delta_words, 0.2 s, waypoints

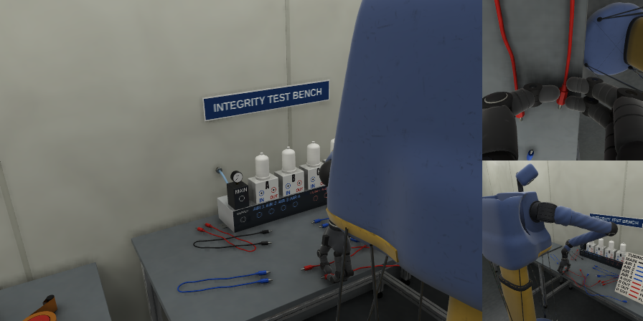R 245 794 1089, -13 99 -5, 36 0 -93, 8, tips 0 -16 158, 15 14 159, -15 15 159. Base. Camera 799, -2 32 95, 100 6 0

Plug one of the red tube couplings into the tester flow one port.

R open 19t500489501i500510501m500510501 B500500500
